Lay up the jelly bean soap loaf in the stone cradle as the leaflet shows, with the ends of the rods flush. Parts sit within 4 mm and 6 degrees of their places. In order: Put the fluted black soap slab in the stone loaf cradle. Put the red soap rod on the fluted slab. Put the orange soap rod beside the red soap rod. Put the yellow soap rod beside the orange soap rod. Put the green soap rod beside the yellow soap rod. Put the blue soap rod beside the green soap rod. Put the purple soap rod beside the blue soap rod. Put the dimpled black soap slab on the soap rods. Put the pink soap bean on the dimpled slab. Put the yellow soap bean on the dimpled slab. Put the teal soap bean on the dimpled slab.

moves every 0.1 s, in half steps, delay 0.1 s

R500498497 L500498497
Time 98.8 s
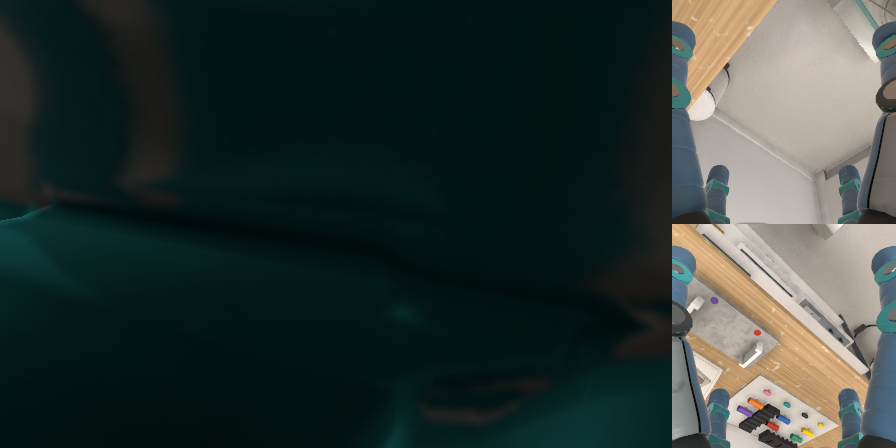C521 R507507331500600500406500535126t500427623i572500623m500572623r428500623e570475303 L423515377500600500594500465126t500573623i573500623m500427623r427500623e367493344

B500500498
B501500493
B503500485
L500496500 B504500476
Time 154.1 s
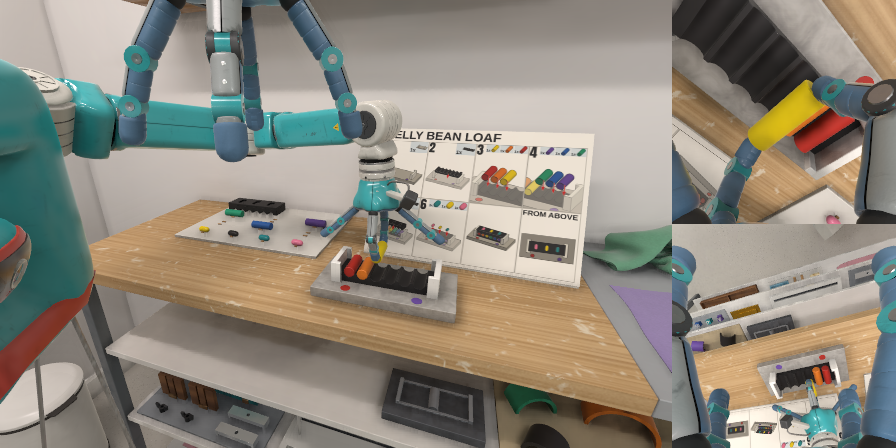C521 R485507311500600500485500599126t500427623i572500623m500572623r428500623e491475243 L519566389506600497468500405051t500533623i603500601m500468623r396500600e452519424

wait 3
L499502502500502500500
L500510500
L500514497500502500500
L500514497
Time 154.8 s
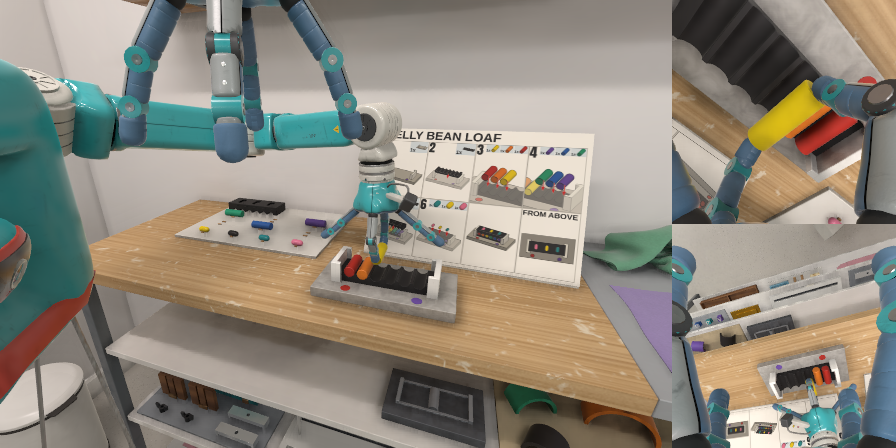C521 R485507311500600500485500599126t500427623i572500623m500572623r428500623e491475243 L519568389506600497467500406051t500533623i603500601m500468623r396500600e451520424

L498514499
L498514499
L498512499
L498512499
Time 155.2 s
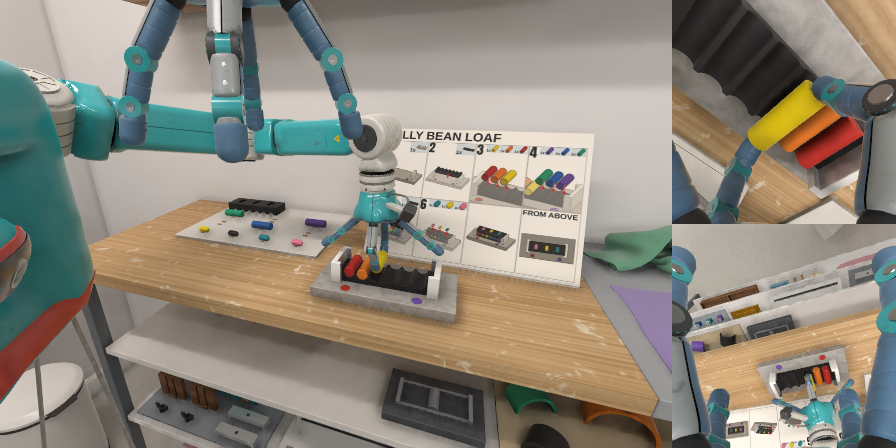C521 R485507311500600500485500599126t500427623i572500623m500572623r428500623e491475243 L519572389506600497467500406051t500533623i603500601m500468623r396500600e451522424

L497514500
L497512500
L500506500
hold
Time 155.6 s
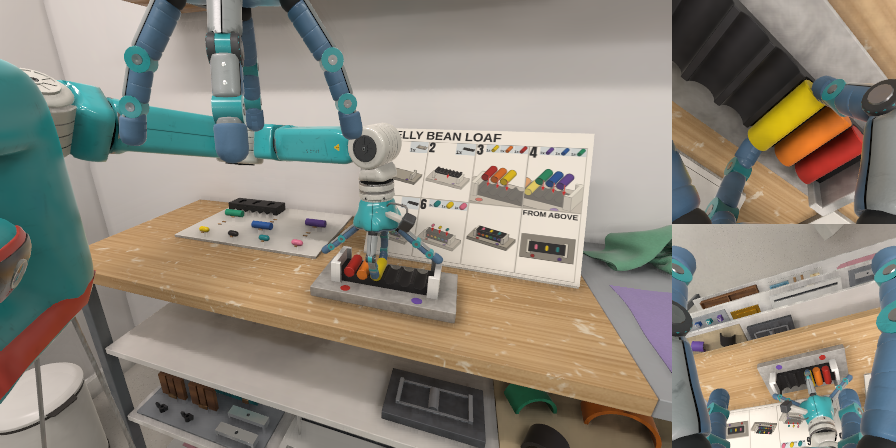C521 R485507311500600500485500599126t500427623i572500623m500572623r428500623e491475243 L519575389506600497467500406051t500533623i603500601m500468623r396500600e451523424

hold
hold
Lt500515499m500489500
L497498500t500519499m500488500
Lt500520499m500487500
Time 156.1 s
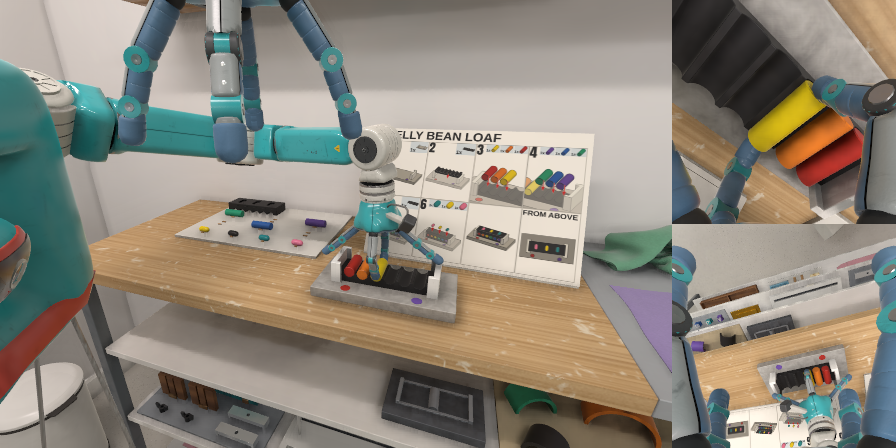C521 R485507311500600500485500599126t500427623i572500623m500572623r428500623e491475243 L519575389506600497466500406051t500533623i603500601m500468623r396500600e451523424

Lt500507500m500490500
Lt500496501m500497500
Lt500492501m500501500
Lm500502500
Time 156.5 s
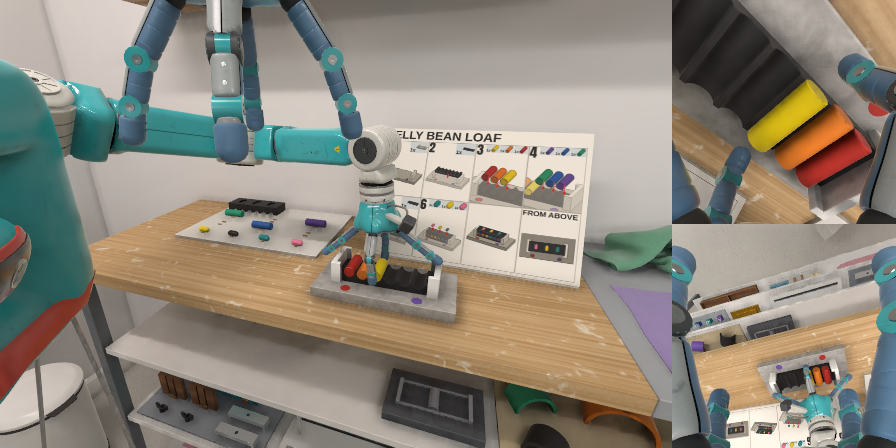C521 R485507311500600500485500599126t500427623i572500623m500572623r428500623e491475243 L519576389506600497466500406082t500550622i603500601m500455623r396500600e451524424

hold
hold
L498472499t500499500
L497448500500498500500
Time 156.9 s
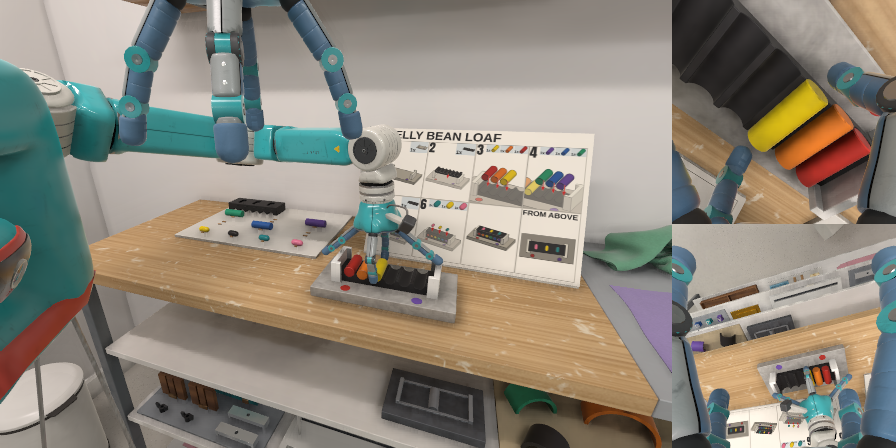C521 R485507311500600500485500599126t500427623i572500623m500572623r428500623e491475243 L519576389506600497467500406074t500544623i603500601m500457623r396500600e451524424

L486436512500488500500
L470442528502476501500
L450460553502470501500
L433482573499470502500
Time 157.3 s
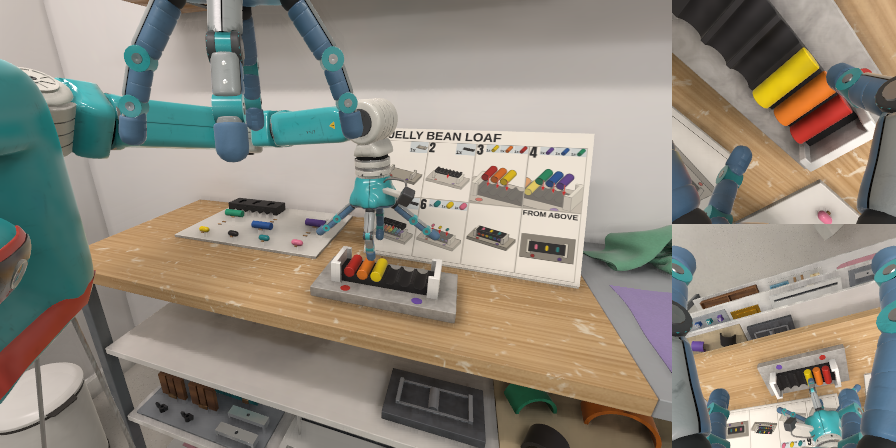C521 R485507311500600500485500599126t500427623i572500623m500572623r428500623e491475243 L517565391506600498473500404073t500543623i603500601m500457623r396500600e449518427

L423494580499470502500
L418498579500468503500
L420500578500466503500
L421500579500464503500
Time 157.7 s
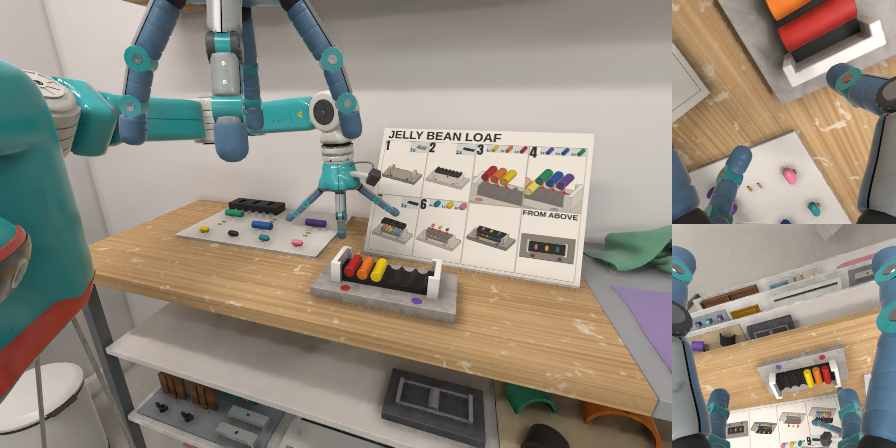C521 R485507311500600500485500599126t500427623i572500623m500572623r428500623e491475243 L502562406506600500496500400073t500543623i603500601m500457623r396500600e432514439

L422502577499462502500
L425504574499462502500
L425504574500464503500
L426502575500464503500
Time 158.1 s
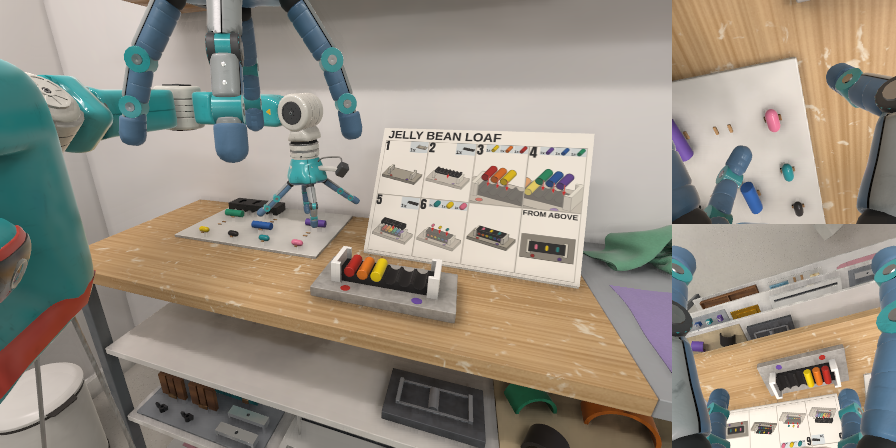C521 R485507311500600500485500599126t500427623i572500623m500572623r428500623e491475243 L485563423505600501524500403073t500543623i603500601m500457623r396500600e412507446

L428500574499462502500
L427500571499462502500
L425500570499464502500
L423502573499464502500
